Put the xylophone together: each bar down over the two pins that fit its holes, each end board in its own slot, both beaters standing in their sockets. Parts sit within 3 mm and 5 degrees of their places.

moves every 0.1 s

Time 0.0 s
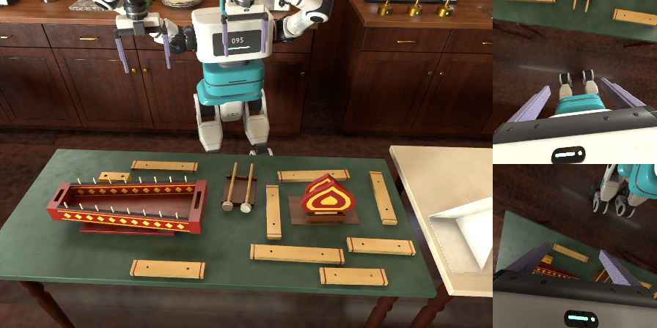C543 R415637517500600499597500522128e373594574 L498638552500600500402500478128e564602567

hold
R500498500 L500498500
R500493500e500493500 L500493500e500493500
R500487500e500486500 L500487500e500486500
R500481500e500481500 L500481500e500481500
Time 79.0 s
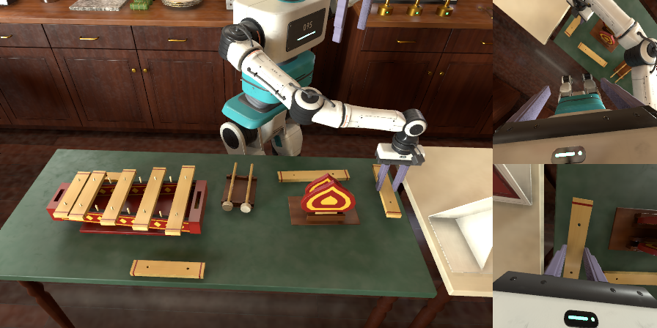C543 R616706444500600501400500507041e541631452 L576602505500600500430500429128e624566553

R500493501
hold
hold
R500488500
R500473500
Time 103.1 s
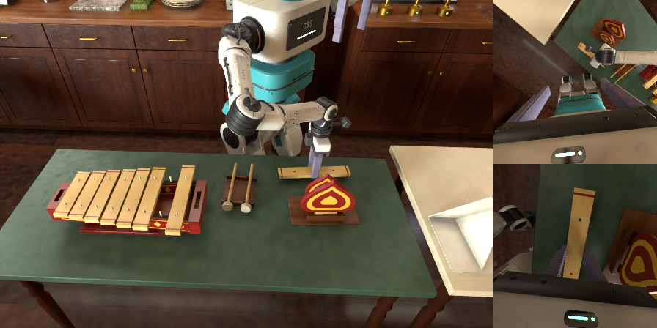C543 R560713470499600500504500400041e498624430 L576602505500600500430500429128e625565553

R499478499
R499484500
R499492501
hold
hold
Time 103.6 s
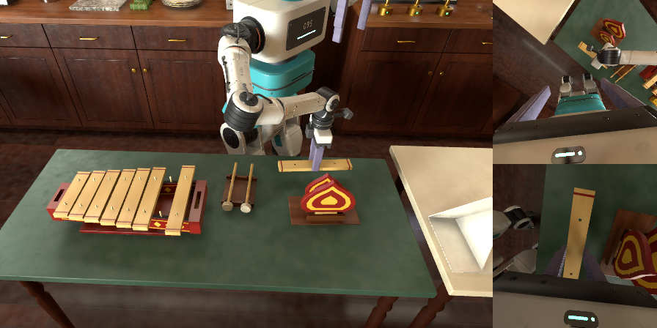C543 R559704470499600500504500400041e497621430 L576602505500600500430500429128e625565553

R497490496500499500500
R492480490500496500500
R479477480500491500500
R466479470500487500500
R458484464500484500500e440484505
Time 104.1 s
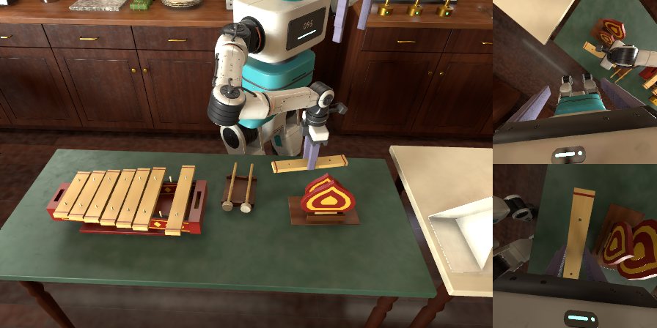C543 R551695461499600500517500401041e483615429 L577602505499600500430500429128e625565553

R454488463500482501500e439486511
R451490464500480501500e438490518
R450491465500480501500e440492523
R449490466500480501500
R447489467500480501500
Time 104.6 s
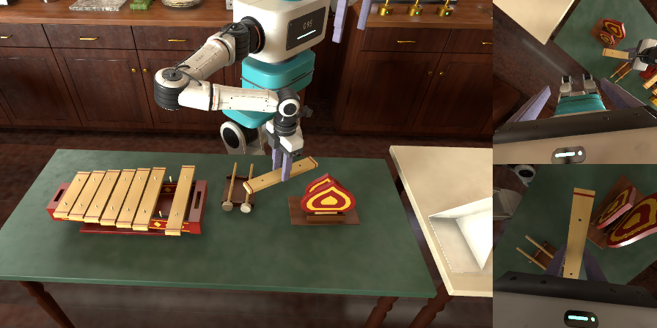C543 R524689441500600500551500414041e449610440 L576602505500600500430500429128e625565553

R445489471499480501500
R444490475499480501500
R442490478500480501500
R441490480500480501500e468500541
R441490482500479501500e473502541
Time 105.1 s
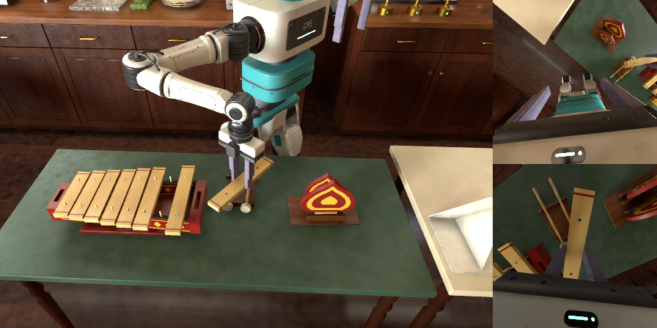C543 R496684429500600499576500436041e426609462 L576602505499600500430500429128e625565553

R440491485500479501500e477502539
R441491488500480501500e480501538
R442490491499480501500e485499534
R443492493499480501500e488499532
R442495495500481501500e491500528
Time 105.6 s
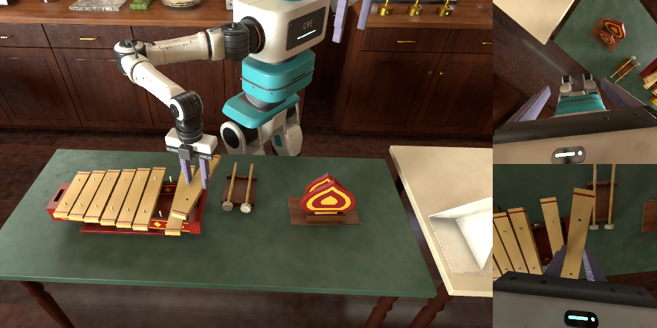C543 R461679421500600499596499473041e416609482 L577602505500600500430500429128e625565553

R444500498500483501500e493501526
R450505501500485501500e494500524
R466510502500489501500e497502515
R483513501500494501500e499500505
R494509500e500500501
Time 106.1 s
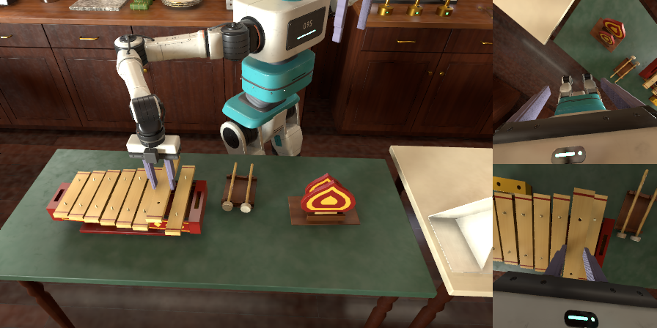C543 R439681421500600499600500495041e414610491 L576602505500600500430500429128e625565553

R499503500
hold
hold
R501506500
R501513501
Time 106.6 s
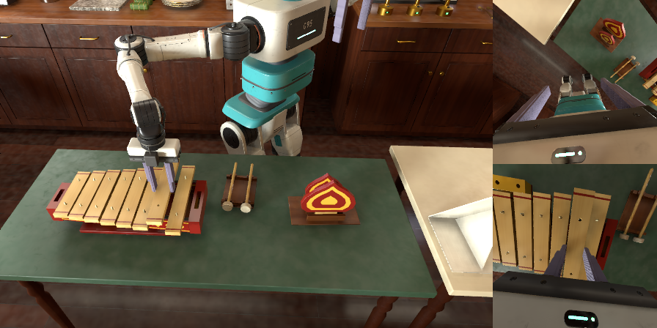C543 R438685421500600499600500496041e414610491 L576602505500600500430500429128e625565553

R500514501
R499513501
R499512501
R499510501
R499506501
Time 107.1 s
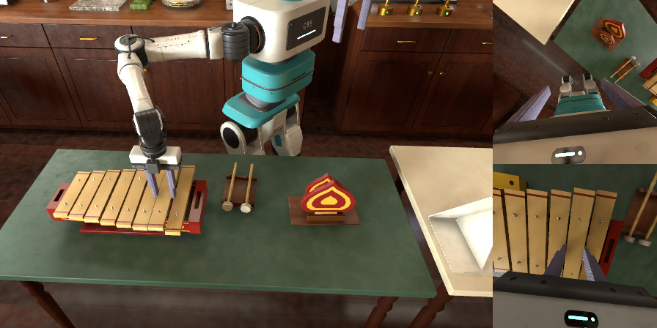C543 R438692422500600499600500496041e414610491 L576602505500600500430500429128e625565553

hold
hold
hold
R500500500500500500515
R500500500500500500510
hold
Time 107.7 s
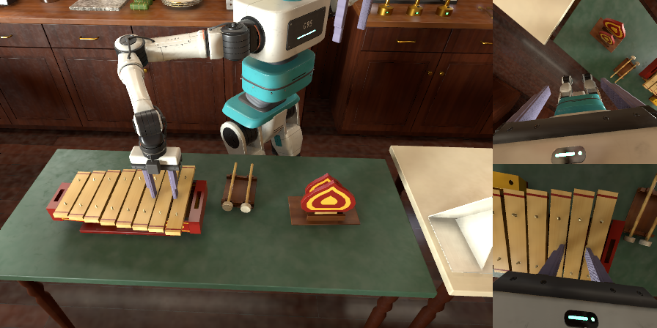C543 R438692422500600499600500496056e414610491 L576602505500600500430500429128e625565553

hold
hold
hold
R500493500
R500482500e499499504
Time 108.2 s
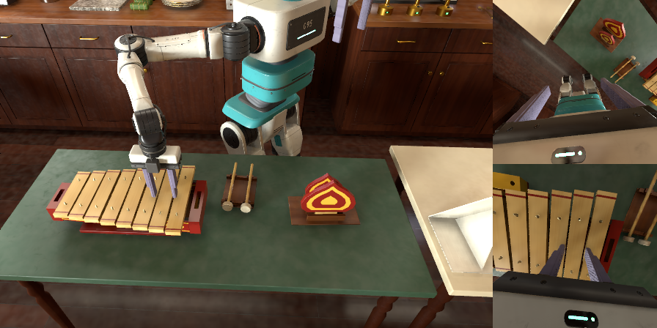C543 R438690422500600499600500496051e414610491 L576602505500600500430500429128e625565553

R500474500e499499504
R502471499500501500500e499498503
R513474499500504500503
R530480500500510500500
R546485499500516500500
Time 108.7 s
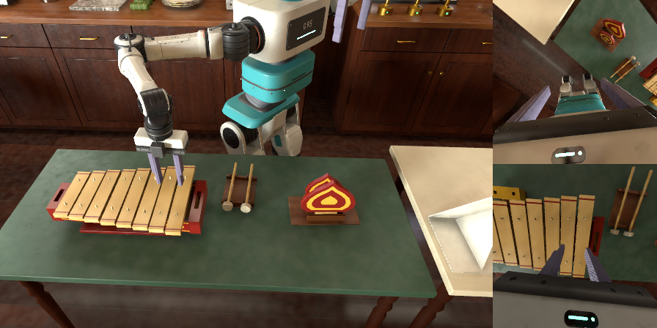C543 R447676422499600498599500485051e414609491 L576602505500600500430500429128e625565553

R558489498501520500500e509501469
R564492499501522500496
R567494499500523499500
R567495500500523499492
R565495499500523499500
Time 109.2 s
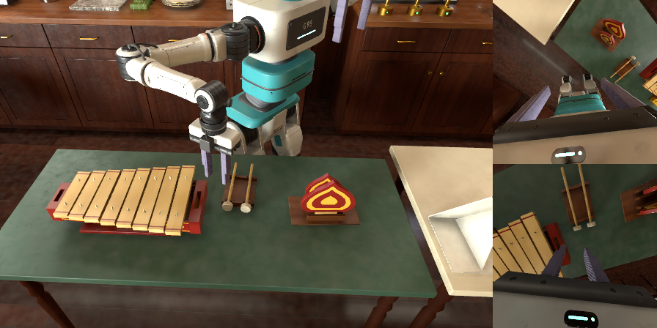C543 R479673422499600499587501450046e421608469 L576602505500600500430500429128e625565553

R564495498500524499500
R565494499500524499500
R565493500500523499500
R564492502500523499500
R564491502500523499496
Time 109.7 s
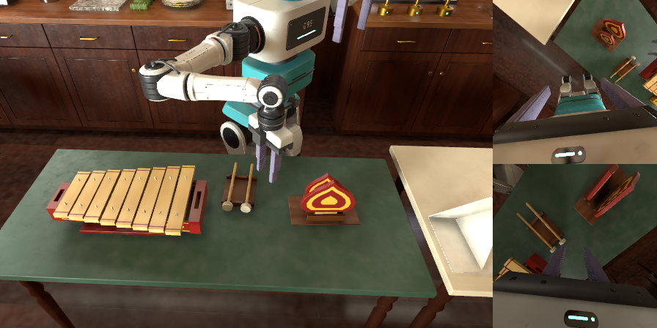C543 R518668422498600500554501416046e443608444 L576602505500600500430500429128e625565553

R563491500500523499500e553496467 Le500500500
R563492498499523499495e555492473
R563493498499523499505e556494478
R561497500500522499500
R557502500500521499500
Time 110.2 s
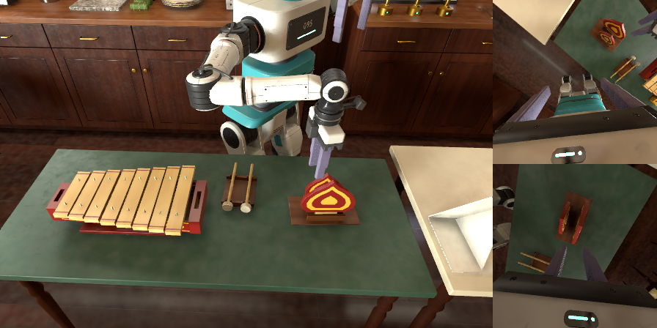C543 R549665422498600501518501402041e475606430 L576602505500600500430500429128e625565553

R544508500499517499500
R526515500499510499500
R511515500
R503508500500501499503
hold
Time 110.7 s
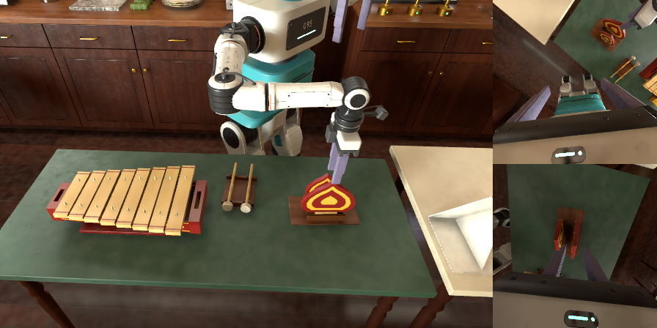C543 R562670422499600501500501400044e487607428 L576602505500600500430500429128e625565553

R500500500499500500496
hold
hold
R499500499500500500506
hold
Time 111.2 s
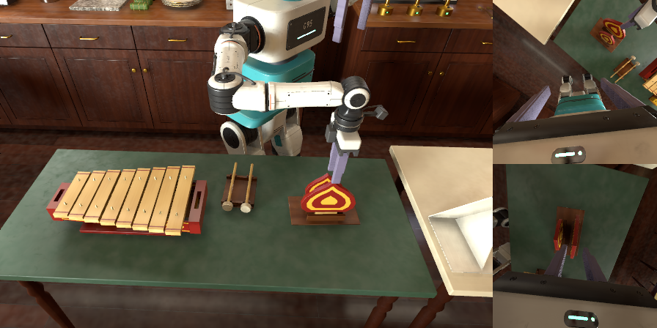C543 R562671422499600500500500400040e487607428 L576602505500600500430500429128e625565553

R500500500
hold
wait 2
R503511502
R505524503
R504536502
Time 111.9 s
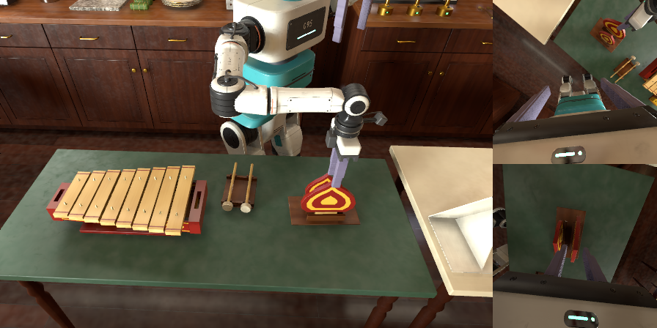C543 R563676423498600500501500400040e488609428 L576602505500600500430500429128e625565553

R502541500
R501534500
R501521500500499499500
R501509500
hold
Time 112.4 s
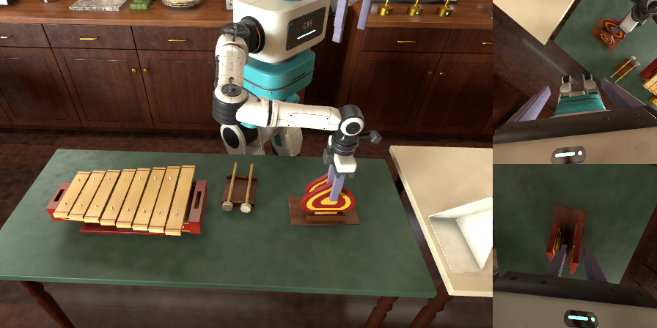C543 R564690423499600500501500400040e489615429 L576602505500600500430500429128e625565553

hold
R500500500500500500460
hold
hold
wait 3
R500498500
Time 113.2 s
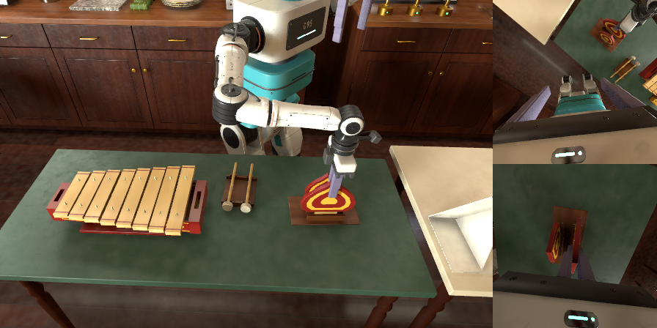C543 R564690423499600500501500400012e489615429 L576602505500600500430500429128e625565553

R500487500
R500476500
R500472500
R500474499
R500484499
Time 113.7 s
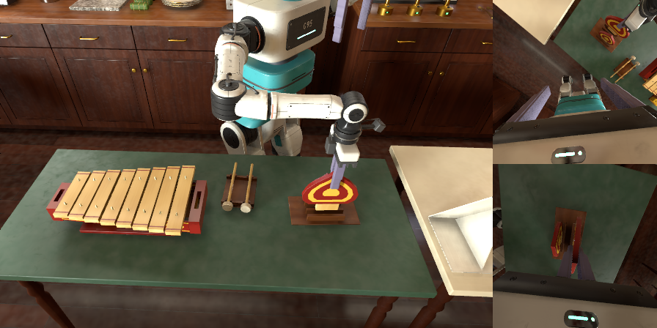C543 R564680423499600500501500400012e489611428 L576602505500600500430500429128e625565553

hold
hold
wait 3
R500500501
hold
hold
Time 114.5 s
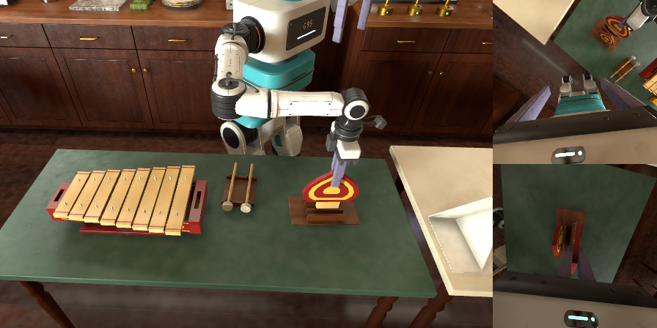C543 R564678423499600500501500400012e489611428 L576602505500600500430500429128e625565553

hold
R497488500500499500500
R492475500500497500500e492487500 Le500500500
R477467498500491500500
R460468497500484500500
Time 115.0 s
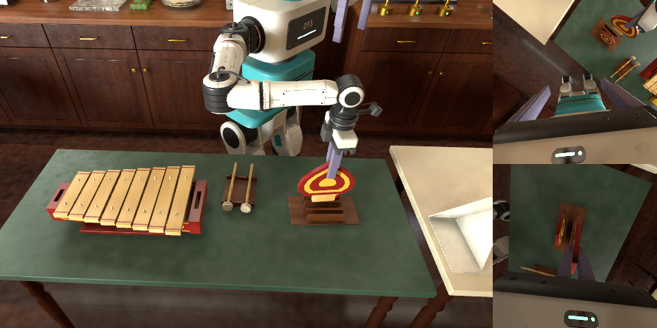C543 R557668422499600499511499401012e484607429 L577602505499600500430500429128e625565553

R448476498501479500500
R441486500501476501500
R441492502500475501500
R443495505500474501500
R444496503501474501500
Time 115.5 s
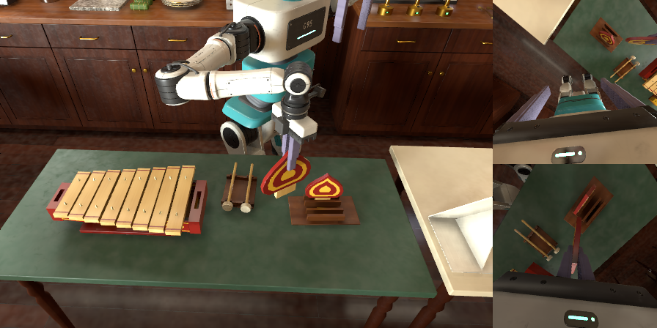C543 R529662423500600499550499414012e455606437 L576602505499600500430500429128e625565553

R443497500501475501500
R444497499500475501500
R445497499500475501500
R441497501500475501500
R438496502500475501500e464506543
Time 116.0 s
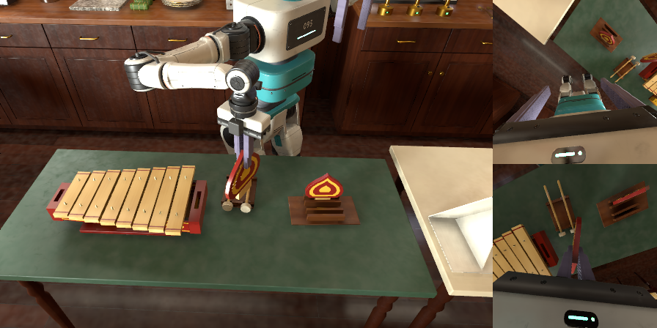C543 R494660423500600499587499451012e431608455 L577602505499600500430500429128e625565553

R438495501500475501500e470509542 Le500501500
R441495499500475501500e476504539
R445500498500476501500e479493538
R450507499500479501500e485487536
R466512500500486501500
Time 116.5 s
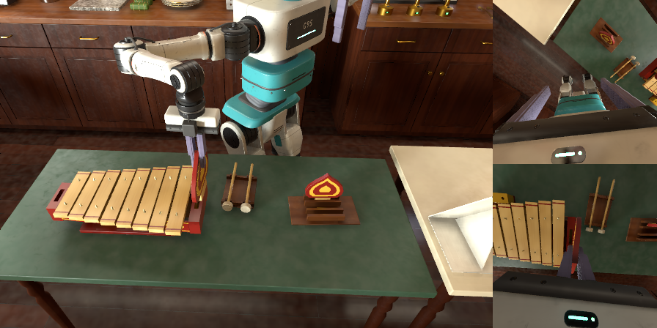C543 R464661422500600499600500491012e418607478 L576602505500600500430500429128e625565553

R484514501500492501500
R495509500
R499503500
hold
hold
R499506501
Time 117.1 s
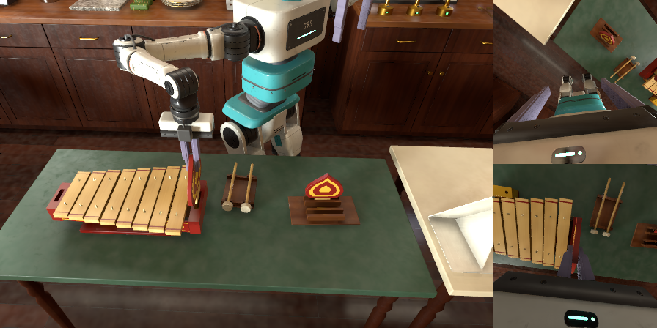C543 R462664423500600499600500495012e416606481 L576602505500600500430500429128e625565553

R499513501
R500515501
R500513501
R500507501
R500502500
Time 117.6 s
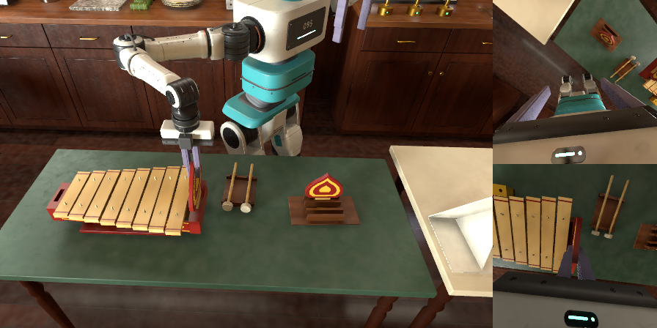C543 R462671423500600499600500495012e416606482 L576602505500600500430500429128e625565553

R500500500
hold
R500500500
R500505500
R500510500
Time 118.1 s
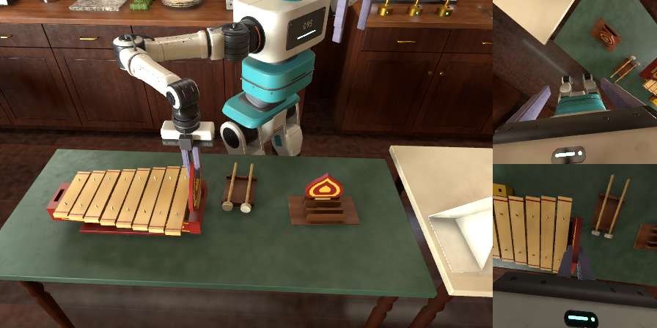C543 R462672423500600499600500495012e416606482 L576602505500600500430500429128e625565553

R500511500
R500510500500500500520e499503501
hold
R500501500
hold
